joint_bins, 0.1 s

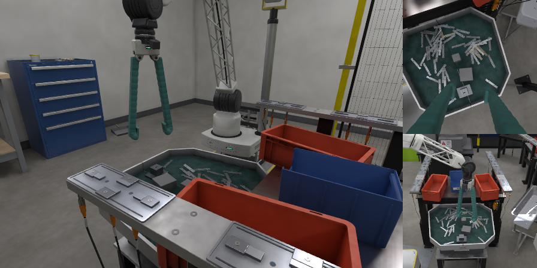R joints -10 19 101 -2 60 -54, 792 102 222, 0 -1 -100, 90 -43 1, 96. Torso joints 180. Camera 1304 721 510, -75 -56 -36, -61 80 1

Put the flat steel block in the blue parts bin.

124 132 130 128 124 119 128 128
